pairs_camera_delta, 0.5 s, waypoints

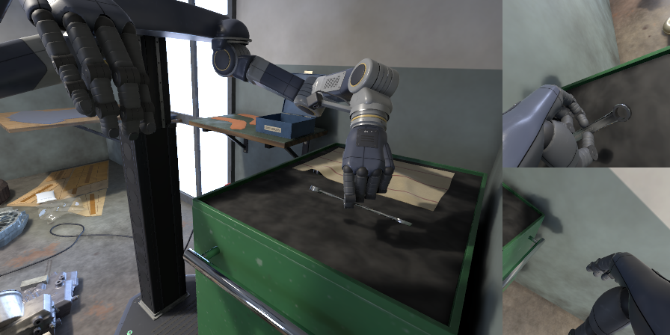R -144 -56 284, -3 94 35, 75 25 -61, 96, tips 15 -12 123, 21 106 124, 4 106 125, -13 107 122, -28 104 102. L 173 67 488, -2 94 34, 32 -32 89, 1, tips 17 -34 107, 19 -56 108, 7 -45 63, -10 -43 56, -22 -42 51. Base. Camera 1233, 3 -94 -34

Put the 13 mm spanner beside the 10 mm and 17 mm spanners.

R: position x=-1 y=+0 z=+0 rotation rx=+0.1 ry=+0.0 rz=+0.0 | L: position x=+71 y=-29 z=+86 rotation rx=+0.6 ry=-23.8 rz=-8.0 grip=-1 thumb thumb_x=+1 thumb_y=-9 thumb_z=-4 index index_x=+1 index_y=+7 index_z=-3 middle middle_x=+0 middle_y=+0 middle_z=+0 ring ring_x=+0 ring_y=+0 ring_z=+0 little little_x=+1 little_y=+0 little_z=+1 | base forward=+0 left=+0 turn_left=+0.0
